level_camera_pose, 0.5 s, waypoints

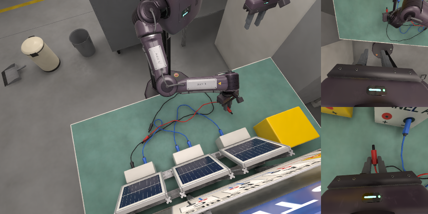R 321 1004 402, 18 94 -29, -83 -1 -56, 18. L 347 611 615, 3 100 -9, -94 -1 -33, 36. Base. Camera 1092, -5 92 38, 100 6 0
R580751351518594471417499444018 L587653404503600491406499467036 B500500500

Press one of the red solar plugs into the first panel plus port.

R582751351519594471417500444000 L586653404
